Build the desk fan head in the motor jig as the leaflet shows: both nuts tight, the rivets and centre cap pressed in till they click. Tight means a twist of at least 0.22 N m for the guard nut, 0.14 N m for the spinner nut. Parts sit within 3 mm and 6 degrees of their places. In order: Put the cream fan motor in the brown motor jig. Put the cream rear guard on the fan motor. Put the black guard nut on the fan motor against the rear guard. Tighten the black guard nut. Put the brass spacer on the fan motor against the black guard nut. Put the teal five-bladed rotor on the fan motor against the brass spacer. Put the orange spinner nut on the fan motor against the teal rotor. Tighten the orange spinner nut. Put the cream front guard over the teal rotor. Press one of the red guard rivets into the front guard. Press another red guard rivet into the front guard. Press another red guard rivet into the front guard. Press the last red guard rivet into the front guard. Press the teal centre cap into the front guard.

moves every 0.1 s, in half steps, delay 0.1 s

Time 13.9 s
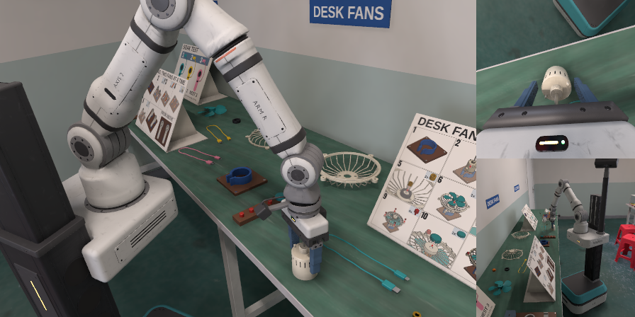C527 R517636396499600499464500593069e469501417

hold
hold
hold
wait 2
R500470506500492500500
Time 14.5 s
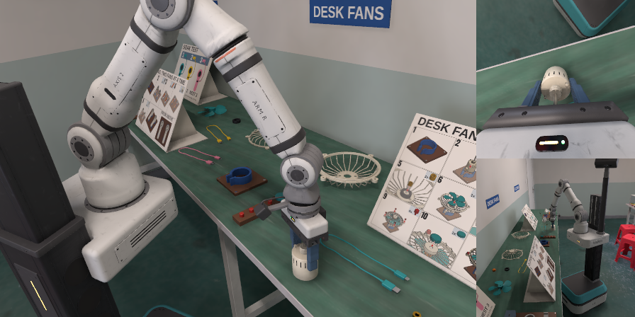C527 R517636396499600499464500593054e469501417

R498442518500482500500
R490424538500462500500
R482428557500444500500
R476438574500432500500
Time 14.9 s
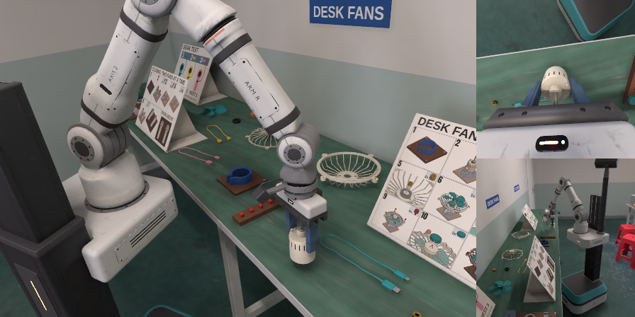C527 R515626401499600499448500585054e463495421

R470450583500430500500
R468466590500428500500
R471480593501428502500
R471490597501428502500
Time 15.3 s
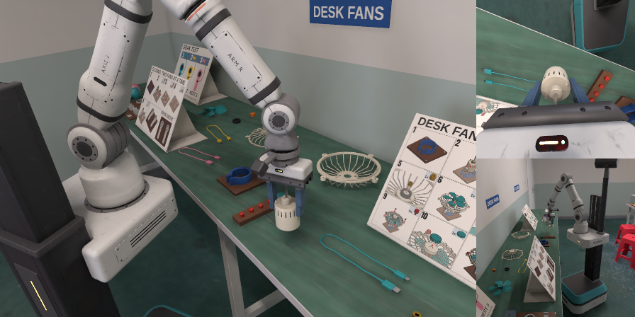C527 R510617417500600499414501550054e454487431

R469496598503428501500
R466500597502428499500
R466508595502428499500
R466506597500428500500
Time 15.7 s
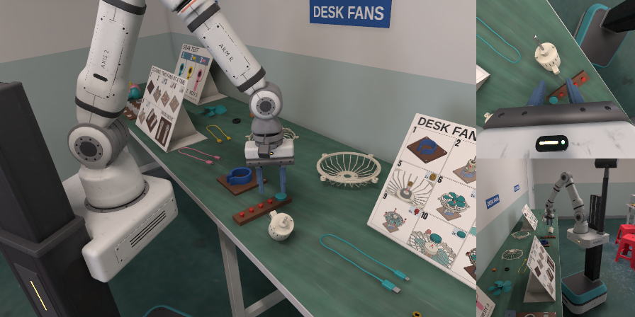C527 R504616437500600499400500502041e449483440

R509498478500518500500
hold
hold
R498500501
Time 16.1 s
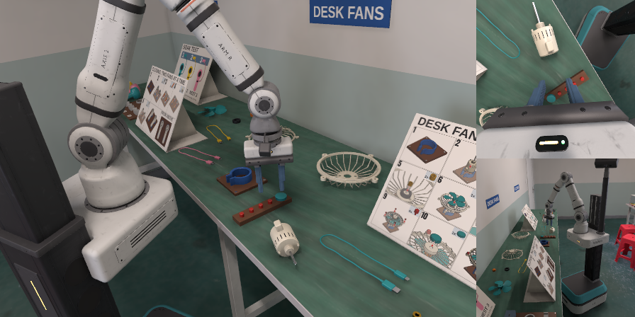C527 R504616435500600499400500504041e448483441

hold
R502502487500498500515
R510512456500490500500
R514520431500484500529
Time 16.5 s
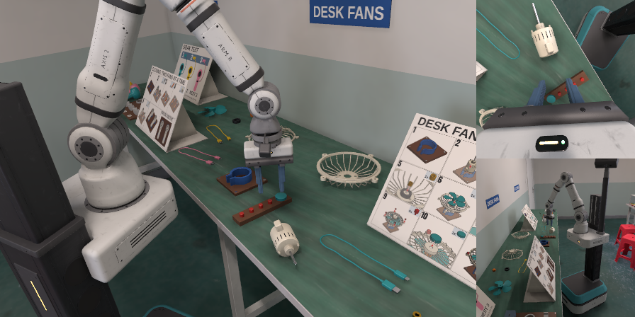C527 R504616435501600499400501502045e448483441

R518524413501480502500
R517520409501480502526
R513518412500480500500
R509514425498482501500
